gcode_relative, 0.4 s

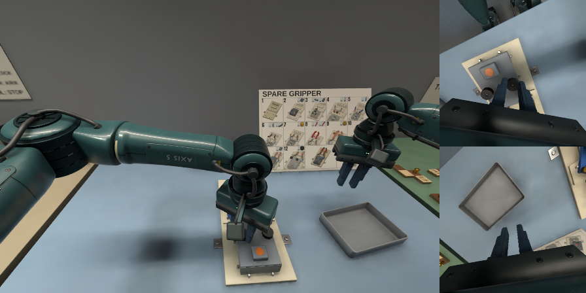R 442 -359 111, 0 0 -100, 32 95 0, 19. L 346 -70 62, -1 -1 -100, 58 82 -1, 23. Base. Camera 118 -5 443, 84 -5 -54, -6 -100 0

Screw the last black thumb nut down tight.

T2 G91 G1 X0.4 Y-0.5 Z-0.7 A-0.3 B-0.9 C-42.9 S0.0
